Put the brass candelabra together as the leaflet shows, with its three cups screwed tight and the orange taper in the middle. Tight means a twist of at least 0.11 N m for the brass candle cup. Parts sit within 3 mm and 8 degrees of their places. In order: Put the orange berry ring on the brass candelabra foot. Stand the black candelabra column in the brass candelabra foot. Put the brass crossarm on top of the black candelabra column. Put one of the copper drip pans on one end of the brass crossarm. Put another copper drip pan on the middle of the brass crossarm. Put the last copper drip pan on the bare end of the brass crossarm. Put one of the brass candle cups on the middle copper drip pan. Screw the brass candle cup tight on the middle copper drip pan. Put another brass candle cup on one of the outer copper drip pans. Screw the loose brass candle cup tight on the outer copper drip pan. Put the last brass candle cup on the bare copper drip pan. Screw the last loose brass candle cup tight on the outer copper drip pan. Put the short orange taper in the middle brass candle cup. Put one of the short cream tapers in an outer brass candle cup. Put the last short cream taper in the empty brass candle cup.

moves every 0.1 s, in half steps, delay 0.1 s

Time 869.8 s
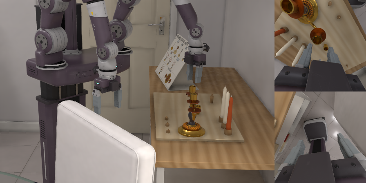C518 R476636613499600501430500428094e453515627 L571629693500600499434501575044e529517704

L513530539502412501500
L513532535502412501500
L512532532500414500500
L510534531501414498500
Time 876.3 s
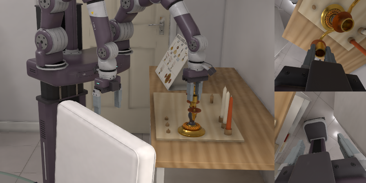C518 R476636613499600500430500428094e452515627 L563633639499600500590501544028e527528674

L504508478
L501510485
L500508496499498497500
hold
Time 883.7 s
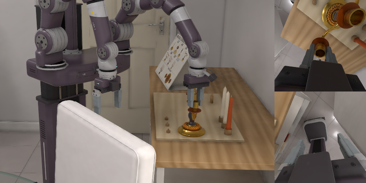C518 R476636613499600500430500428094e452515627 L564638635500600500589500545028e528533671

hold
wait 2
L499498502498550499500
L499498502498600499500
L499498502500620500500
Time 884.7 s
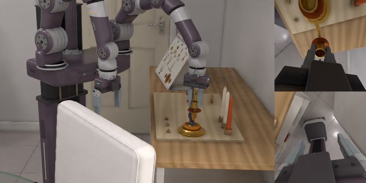C518 R476636613499600500430500428094e452515627 L564638635500600500585500447028e528533671

L499498502500624500500
L499498502500624500500
L499498502500622500500
L499498502500622500500
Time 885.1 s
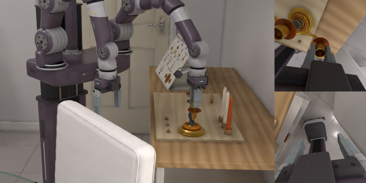C518 R476636613499600501430500428094e452515627 L564638635500600500500500400028e528533671

L499498502500622500500
L499498502500624500500
L499498502500624500500
L499498502500624500500
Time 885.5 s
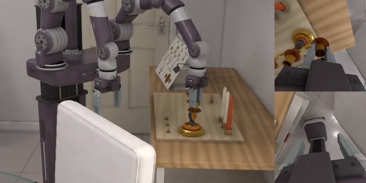C518 R476636613499600501430500428094e452515627 L564638635500600500422500438028e528533671

L499500502500622500500
L499500502500622500500
L499500502500622500500
L499500502500624500500
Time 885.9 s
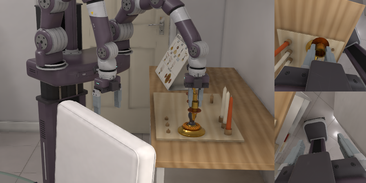C518 R476636613499600500430500428094e452515627 L564638635500600500402500522028e528533671

L499500502500624500500
L499500502500624500500
L499500502500622500500
L499500502500622500500
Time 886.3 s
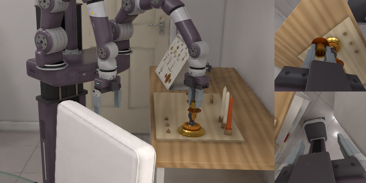C518 R476636613499600500430500428094e452515627 L564638635500600500457500590028e528533671

L499500502500616500500
L499500502500586500500
L499500502500550500515
L499498502500522500510
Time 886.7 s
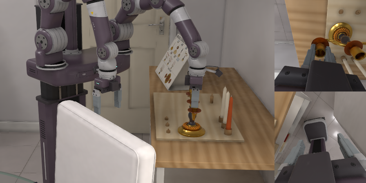C518 R476636613499600500430500428094e452515627 L564638635500600500522500597028e528533671

hold
hold
L497498501
hold
hold
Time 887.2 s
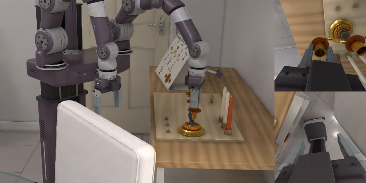C518 R476636613499600500430500428094e452515627 L564638635500600500532500595038e528533671

hold
L500498500500450500500
L500498500500400500500
L497498501501378498500
L497498501501378498500
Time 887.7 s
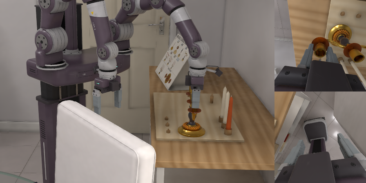C518 R476636613499600500430500428094e452515627 L564638635500600500486500599038e528533671

L497498501500378500500
L499498502500376500500
L499498502500376500500
L499498502500378500500
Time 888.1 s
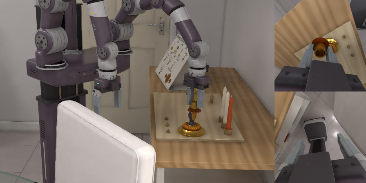C518 R476636613499600500430500428094e452515627 L564638635500600500420500560038e528533671

L497498501500378500500
L497498501500378500500
L497498501500378500500
L499498504500378500500
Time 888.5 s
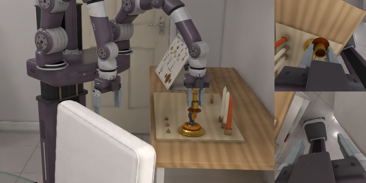C518 R476636613499600500430500428094e452515627 L564638635500600500406500465038e528533671

L497498501500378500500
L497498501500376500500
L497498501500376500500
L497500501500378500500
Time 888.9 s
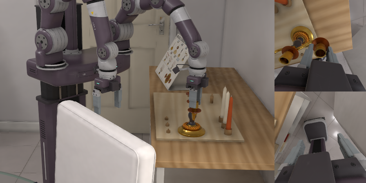C518 R476636613499600500430500428094e452515627 L564638635500600500470500405038e528533671

L497500501501378498500
Re500500500 L497498501499378497500e504494495
L497496501498376499500
L497498501500378500500
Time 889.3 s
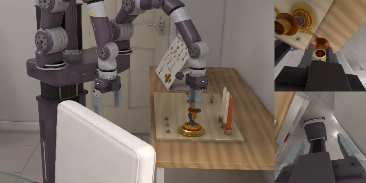C518 R476636613499600501430500428094e452515627 L564638635500600500555500417038e529532671

L500500500500378500500
L500498500500378500500
L497498501500376500500
L497498501501382498500
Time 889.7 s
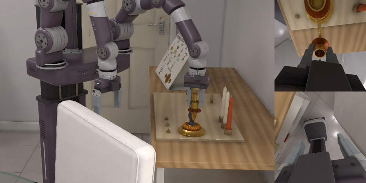C518 R476636613499600501430500428094e452515627 L564638635499600500600501491038e529533670

L497498501501416498500
L497498501498452499462
L497498501498480499500
L499498502500494500500
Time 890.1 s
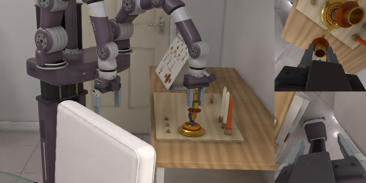C518 R476636613499600500430500428094e452515627 L564638635500600500591500542029e529533671

hold
hold
hold
hold
L499498502500550500500
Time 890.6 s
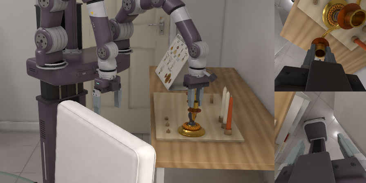C518 R476636613499600501430500428094e452515627 L564638635500600500590500545028e529533671

L499498502500600500500
L499498502500620500500
L499498502500622500500
L499498502500624500500
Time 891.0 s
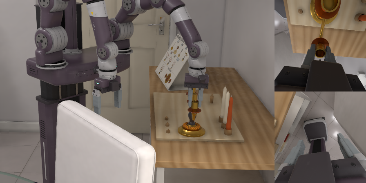C518 R476636613499600501430500428094e452515627 L564638635500600500595500467028e529533671

L499498502500624500500
L499498502500622500500
L499498502500622500500
L499498502500622500500
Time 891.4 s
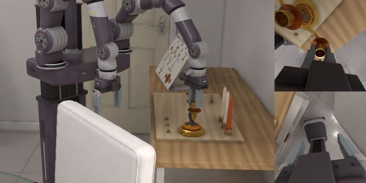C518 R476636613499600501430500428094e452515627 L564638635500600500544500410028e529533671

L499498502500622500500
L499498502500622500500
L499498502500624500500
L499498502500624500500
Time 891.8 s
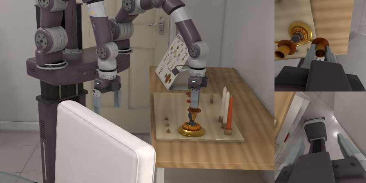C518 R476636613499600501430500428094e452515627 L564638635500600500457500410028e529533671

L499498502500622500500
L499498502500622500500
L499498502500624500500
L499498502500624500500
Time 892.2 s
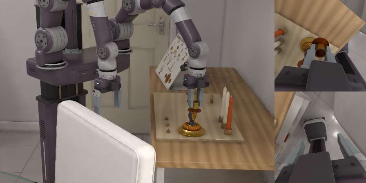C518 R476636613499600501430500428094e452515627 L564638635500600500401500488028e529533671

L499498502500624500500
L499498502500622500500
L499498502500622500500
L499498502500622500500
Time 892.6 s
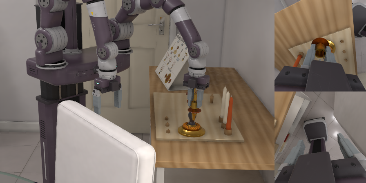C518 R476636613499600501430500428094e452515627 L564638635500600500422500562028e529533671

L499498502500624500500
L499498502500622500500
L499498502500616500500
L499498502500586500500
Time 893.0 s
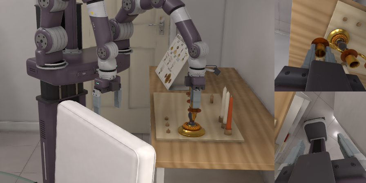C518 R476636613499600501430500428094e452515627 L564638635500600500499500600028e529533671

L499498502500550500515
L499498502500522500509
hold
hold
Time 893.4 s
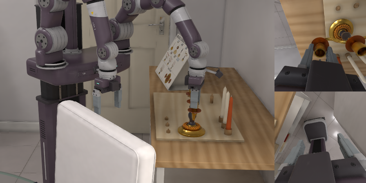C518 R476636613499600500430500428094e452515627 L564638635500600500532500595037e529533671

hold
hold
L497498501500452500500
L497498501500406500500
L499498502500386500500
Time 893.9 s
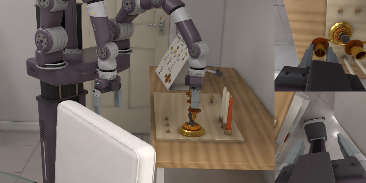C518 R476636613499600500430500428094e452515627 L564638635500600500499500600037e529533671

L499498502501384498500
L498500499501382498500
L498498499500384500500
L499498502500384500500
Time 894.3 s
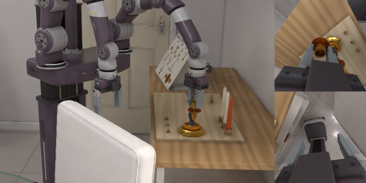C518 R476636613499600500430500428094e452515627 L564638635500600500432500573037e529533671

L499498502500384500500
L497498501500384500500
L497498501500384500500
L497498501500384500500
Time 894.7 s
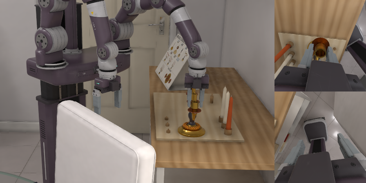C518 R476636613499600500430500428094e452515627 L564638635500600500400500498037e529533671

L497498501500384500500
L497498501500384500500
L499498502500384500500
L499498502498384499500
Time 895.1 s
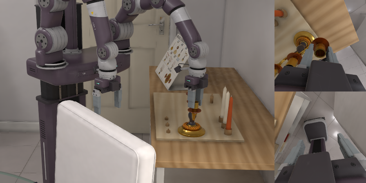C518 R476636613499600500430500428094e452515627 L564638635500600500436500423037e529533670

L497498501498384499500
L497498501500384500500
L497498501500390500500
L497498501500420500500
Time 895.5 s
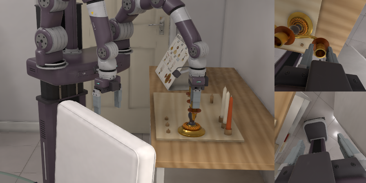C518 R476636613499600500430500428094e452515627 L564638635500600500515500401037e529533671

L497498501500452500496
L497498501500478500500
L499498502500494500496
hold
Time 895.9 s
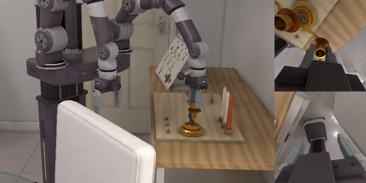C518 R476636613499600500430500428094e452515627 L564638635500600500545500411030e529533671

L499498502500500500496
hold
L497498501500500500496
L497498501500502500505
hold
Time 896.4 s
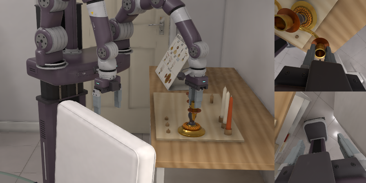C518 R476636613499600500430500428094e452515627 L564638635500600500545500411029e529533671

hold
L497498501500548500500
L499498502500596500500
L499498502500618500500
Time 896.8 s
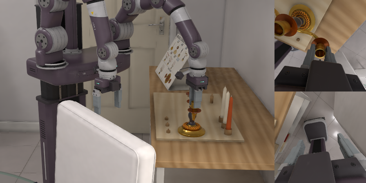C518 R476636613499600500430500428094e452515627 L564638635500600500523500403029e529533671

L499498502500618500500
L499498502500618500500
L499498502500620500500
L499498502500620500500
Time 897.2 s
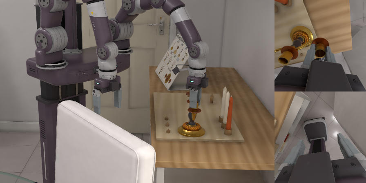C518 R476636613499600501430500428094e452515627 L564638635500600500432500427029e529533671

L499498502500620500500
L499498502500620500500
L499498502500618500500
L499498502500620500500
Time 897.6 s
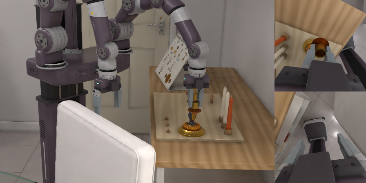C518 R476636613499600501430500428094e452515627 L564638635500600500400500494029e529533671

L499498502500620500500
L499498502500620500500
L499498502500620500500
L499498502500620500500
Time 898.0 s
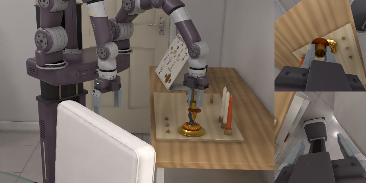C518 R476636613499600501430500428094e452515627 L564638635500600500439500579030e529533671

L500498500500620500500
L497498501500620500500
L497498501500612500505
L497498501500574500505
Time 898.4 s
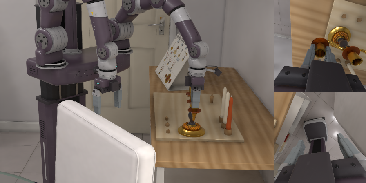C518 R476636613499600500430500428094e452515627 L564638635500600500510500600030e529533671

hold
L497498501500506500500
hold
hold
